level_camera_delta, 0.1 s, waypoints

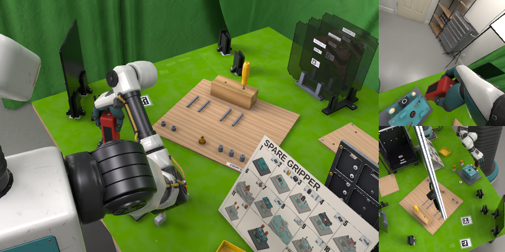R -212 815 928, 0 100 -2, -95 1 32, 36, tips 13 22 124, 21 72 126, 4 74 126, -12 62 121, -28 67 109. Base. Camera 1088, 2 66 75, 100 -3 0

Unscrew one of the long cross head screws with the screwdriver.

R500502499500500500485t506539485i499476492m500485495r500500500l500500500 B500500500
